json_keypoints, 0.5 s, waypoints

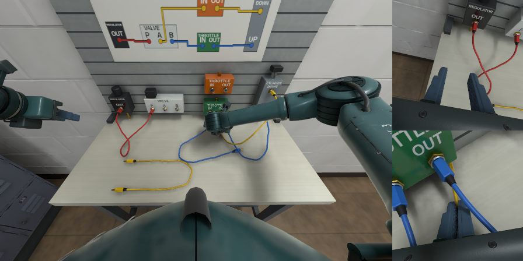R 582 -118 16, 66 -27 -71, -37 -93 1, 4. L 425 395 201, 63 2 -78, 1 -100 -1, 34. Base. Head 0 45. Camera 111 0 455, 71 0 -70, 0 -100 0
{"right": {"points": [503.6, -85.5, 100.2, 586.9, -106.2, 15.5, 577.9, -128.9, 15.7]}, "left": {"points": [349.3, 393.1, 294.2, 425.2, 368.3, 200.7, 424.6, 422.3, 201.4]}, "base": [0.0, 0.0, 0.000], "head": [-0.001, 0.780]}

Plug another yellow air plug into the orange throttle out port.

{"right": {"points": [468.5, -83.6, 104.5, 551.7, -102.7, 19.6, 545.2, -121.6, 19.8]}, "left": {"points": [349.7, 392.9, 294.1, 425.6, 368.1, 200.6, 424.9, 422.1, 201.3]}}
